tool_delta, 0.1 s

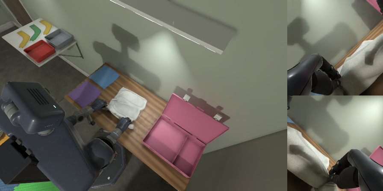R -74 1053 363, 31 85 43, 35 -52 78, 0, tips 16 40 125, 22 51 126, 4 49 126, -13 47 121, -28 49 109. L -253 1055 493, 31 85 43, -63 52 -57, 0, tips 14 -39 124, 22 -51 126, 5 -50 126, -12 -46 122, -28 -49 109. Base. Camera 1161, 5 87 49, 100 -6 0

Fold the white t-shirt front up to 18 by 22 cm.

R500499500t504537480i497478489m501490494r500500500l501500500 L500501500t505466483i497522489m500511494r500500500l501500500 B500500500
